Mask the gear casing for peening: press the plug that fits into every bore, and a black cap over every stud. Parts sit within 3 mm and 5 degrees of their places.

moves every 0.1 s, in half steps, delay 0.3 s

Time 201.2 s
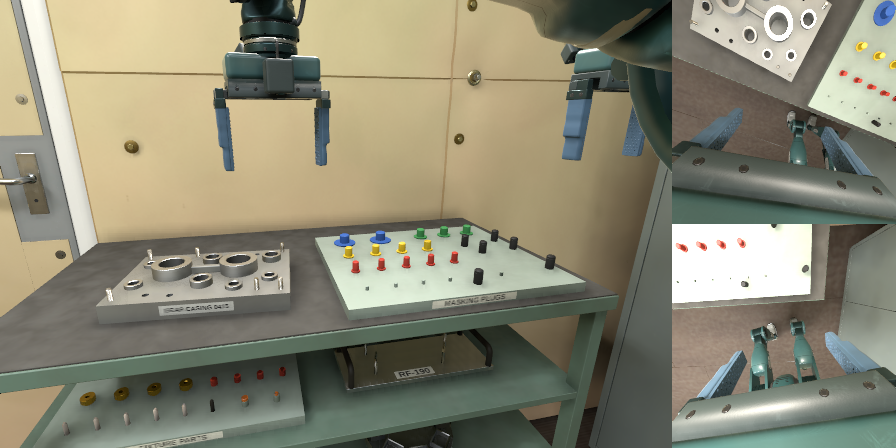C517 R585513369500600500593500537110e657469389 L476515365500600500593500537110e465472291

hold
B500501497
B501503488
B503507475
B505510463
B507513453
B508516443
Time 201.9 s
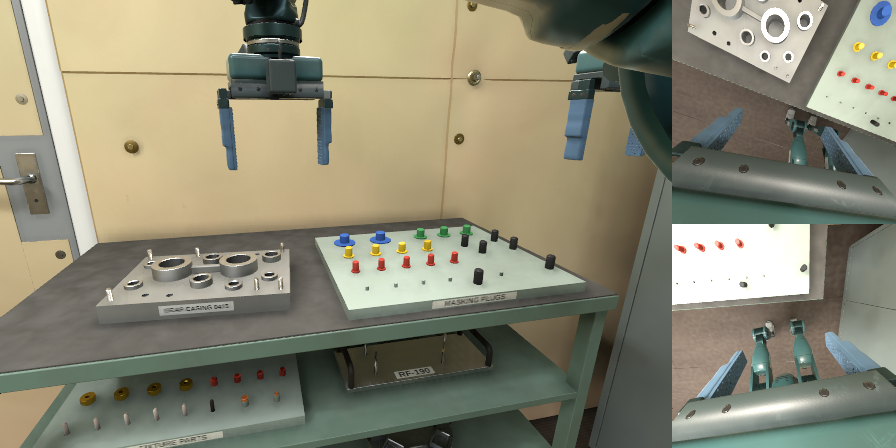C517 R587513369500600500594500534110e660469387 L477515369500600500594500534110e464472296

B509518435
B510519429
B510520425
B510521422
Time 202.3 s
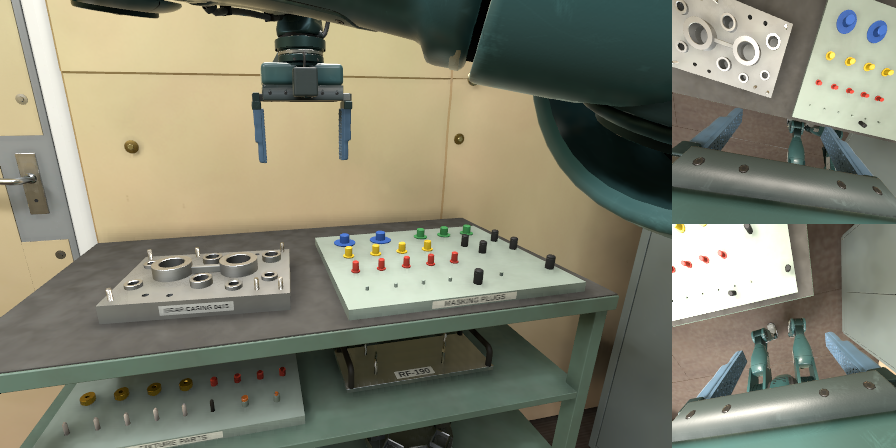C517 R594513371500600500598500518110e669469376 L486515388500600500598500518110e461472319

B511521422
B511520424
B510519428
B509518434
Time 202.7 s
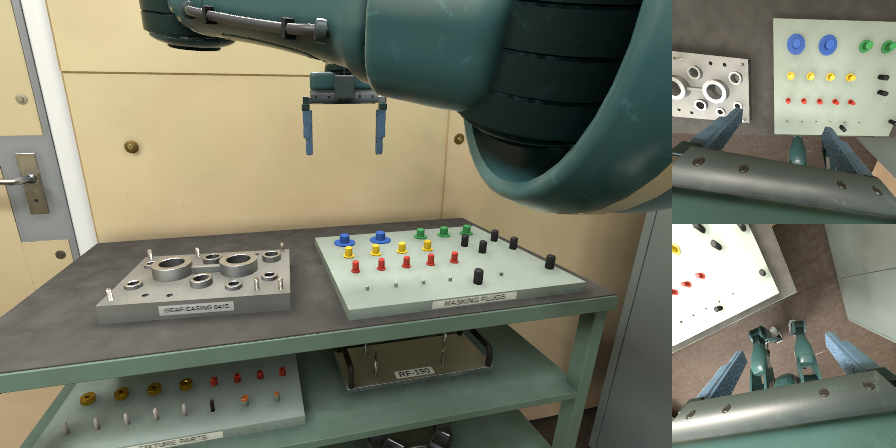C517 R604513370500600501600500495110e678469358 L503515412500600500600500495110e463472350

B508516441
B507513450
B505510461
B503507473
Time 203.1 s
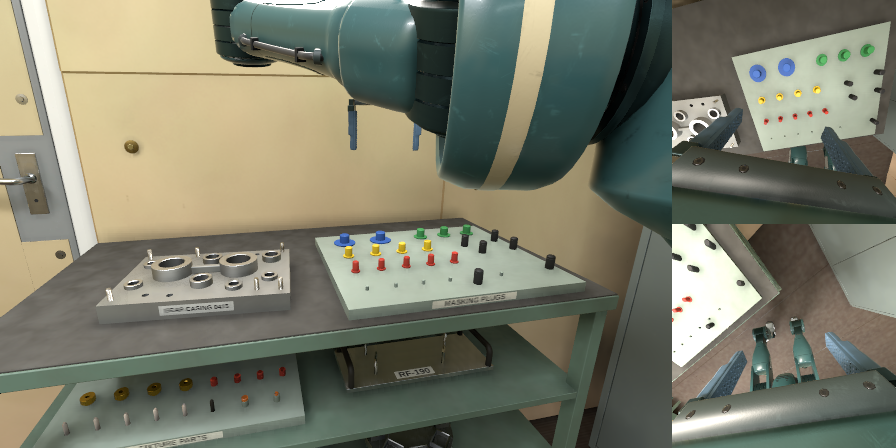C517 R613513368500600501597500475110e683469341 L523515430500600500597500475110e471472377

B502504485
hold
hold
hold
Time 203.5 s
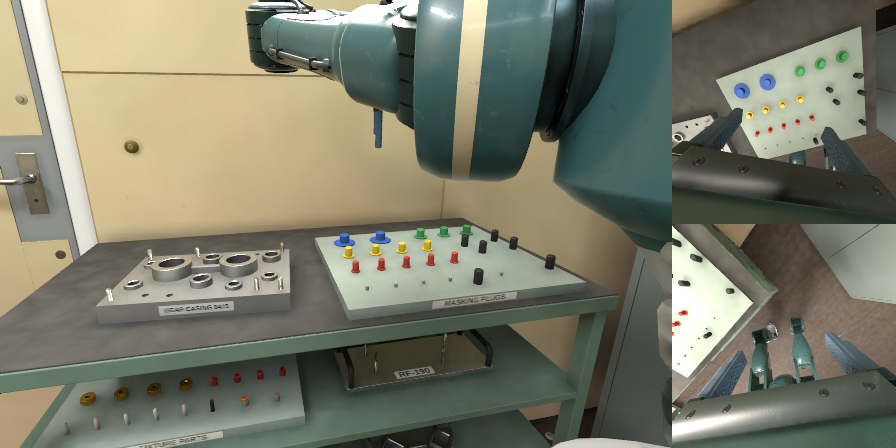C517 R617513367500600500594500467110e684469334 L532515436500600500594500467110e476472388

hold
hold
R505500499 L490504506500494500460
R511500497 L477512512500484500460
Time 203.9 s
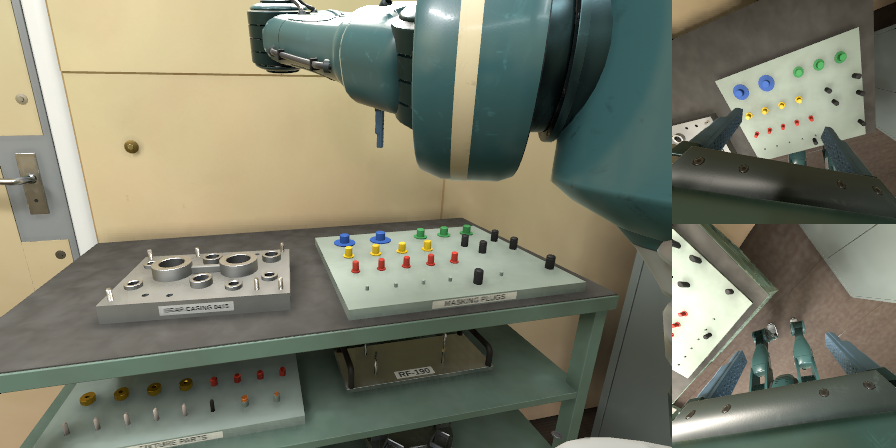C517 R617513367500600500594500467110e684469334 L532515436500600500594500467110e476472388

R518500492 L470528517500476500460
R527500490 L466546520500470500460
R536500486 L467564518500468500460
R541500484 L472576516500468500460
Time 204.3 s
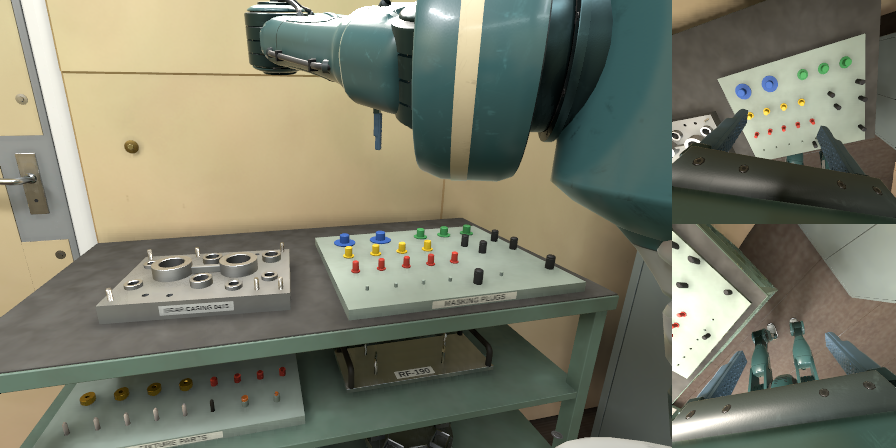C517 R619513366500600501594500467110e686470332 L528518438500600500597500477087e474473387

R544500484 L479582513500466500465
R545502482 L483584509500466500500
R545502482 L486584508500468500500
R544500484 L490584506500468500500e501520503
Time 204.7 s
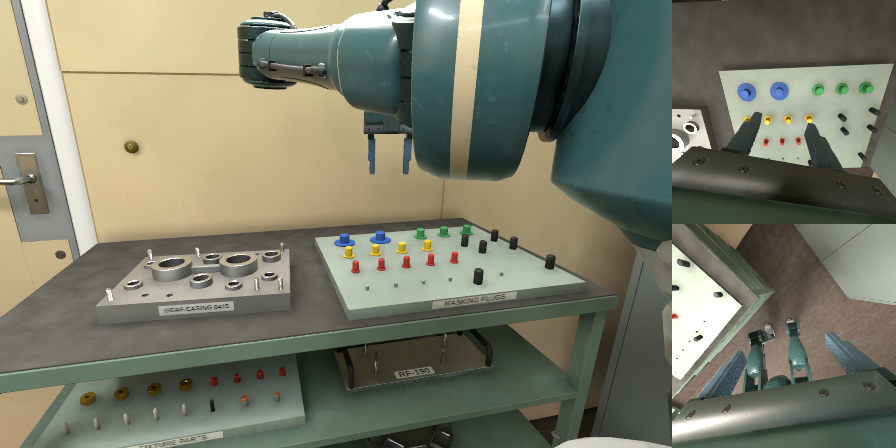C517 R628513363500600501594500467110e692472324 L522533442500600500600500501051e472479386

R538500485 L494576503502466501500e502516504
R532500488 L497564501502468501500e504516505
R523500492 L498546499500474500500
R515500495 L499530502501482498500
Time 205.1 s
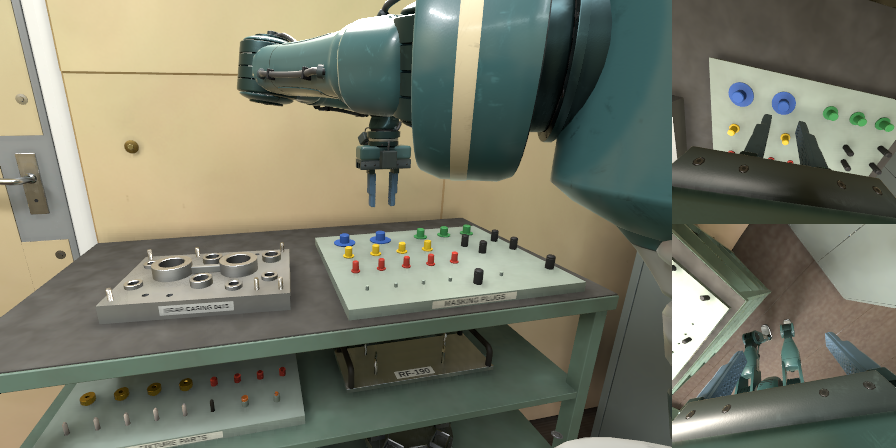C517 R637513360500600501594501467110e697474316 L520551443499600500597501526034e472484387

L500516500501490498500
hold
hold
hold
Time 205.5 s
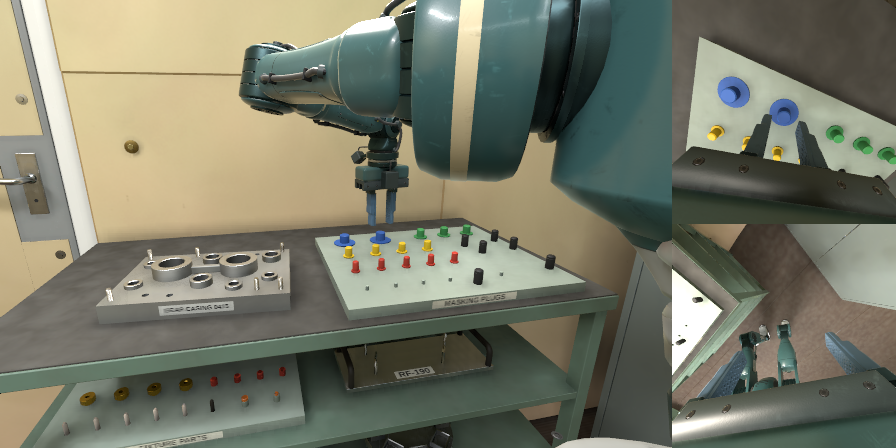C517 R641513359500600501594500467110e698475312 L519559443500600500592500540034e472487387

L501520503
L501538503
L500540500
L500530500500500500465
L501518498
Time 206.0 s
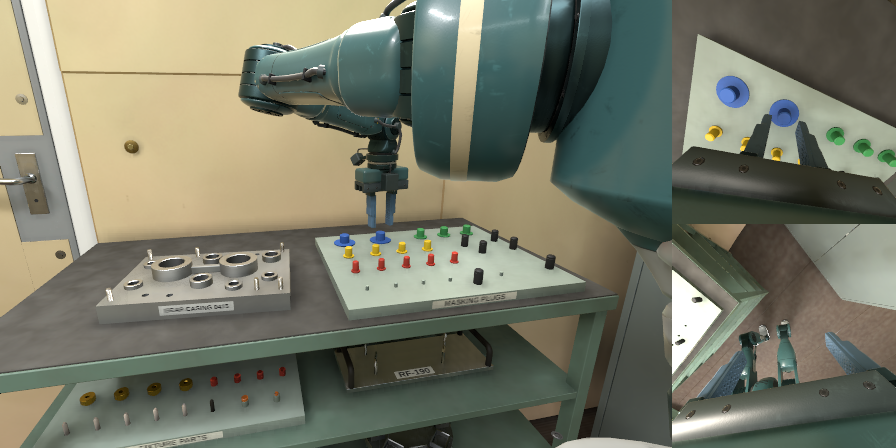C517 R641513358500600501594500467110e698475312 L520562443500600500592500540034e473488388

L500508500
L500504500
L500502500
hold
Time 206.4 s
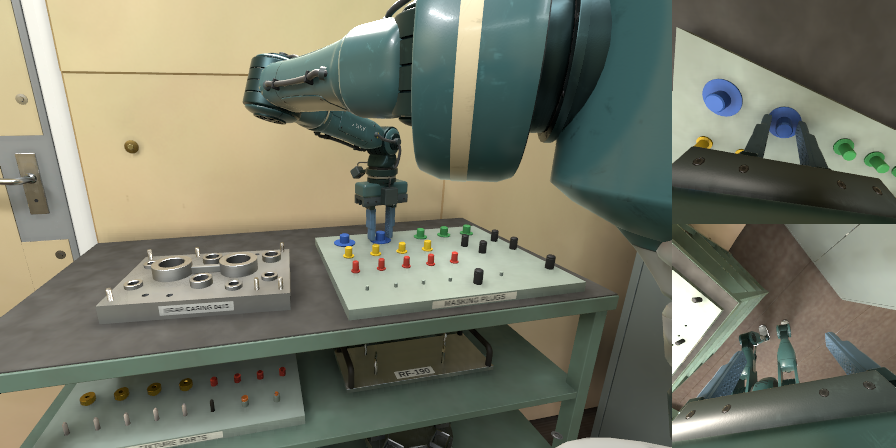C517 R641513359500600501594500467110e698475312 L520567443500600500592500540034e473490389

hold
hold
hold
L500482500
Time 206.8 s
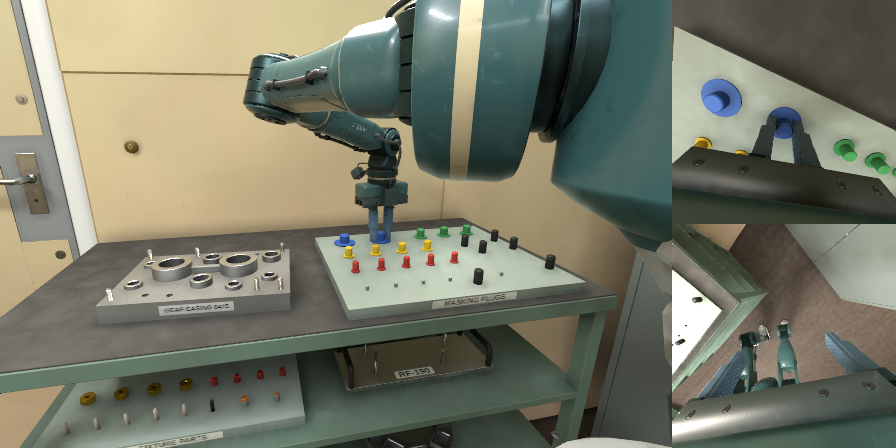C517 R641513359500600501594500467110e698475312 L520567443500600500592500540020e474490389

L497462498
L478444490500498500500
L457438478500494500500
L434444467500490500500
